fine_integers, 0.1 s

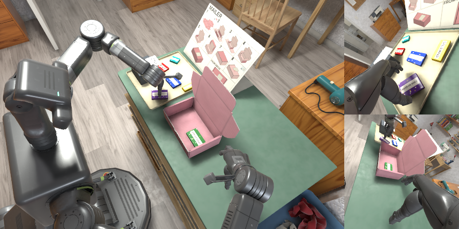R 523 -266 157, 0 0 -100, 52 86 0, 96, tips 15 -12 123, 24 106 124, 6 106 125, -10 40 67, -21 39 60. L 528 249 61, 0 0 -100, -44 -90 0, 78, tips 15 0 124, 24 -94 126, 6 -94 126, -10 -40 66, -21 -39 60. Base. Camera 241 -388 876, 27 48 -84, 87 -49 0
52266,-26569,15682,8401,30269,-17,9600,1504,-1204,12307,2361,10572,12417,621,10590,12527,-1023,4015,6654,-2116,3910,5970,52784,24873,6115,30568,-7160,-59,7842,1480,-17,12444,2372,-9369,12572,635,-9350,12551,-1004,-3996,6615,-2149,-3882,5963,0,0,0

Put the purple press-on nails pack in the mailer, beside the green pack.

52277,-26568,15663,8403,30274,-24,9600,1545,-1217,12238,2367,10527,12394,627,10611,12524,-1016,4022,6714,-2120,3840,6006,52694,24915,5519,30604,-7027,-76,7838,1487,-9,12446,2370,-9386,12570,631,-9324,12551,-1007,-4002,6570,-2127,-3877,5966,1,-14,1
